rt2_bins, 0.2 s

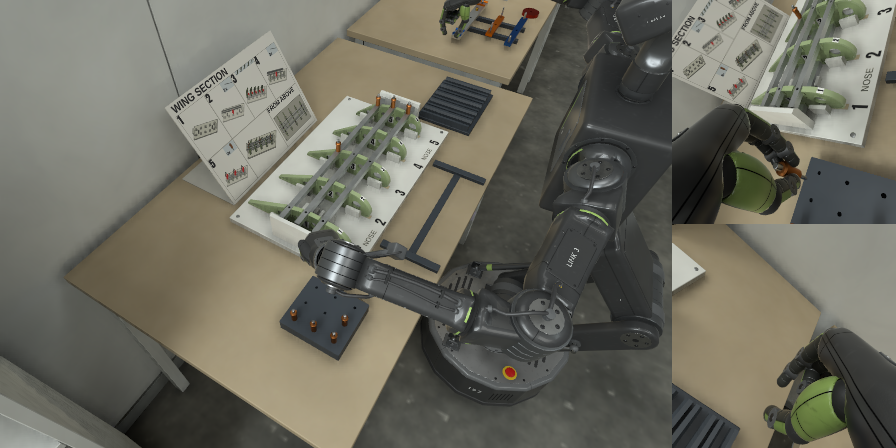R 474 -445 184, 0 1 -100, 100 -1 0, 11, tips 15 28 125, 15 65 126, 7 43 74, -10 40 66, -22 39 60. L 452 491 146, 7 -1 -100, -64 76 -6, 5, tips 15 -37 124, 23 -56 125, 7 -58 125, -10 -42 56, -22 -42 51. Base. Camera 239 909 884, 26 -56 -78, -90 -43 0

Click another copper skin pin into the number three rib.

0 128 128 128 128 128 128 226 128 128 128 128 128 128 128 128 128 128 128 128 128 128 128 130 121 128 128 128 128 255 128 128 128 128 128 128 128 128 128 128 127 127 128 128 128 128 128 128
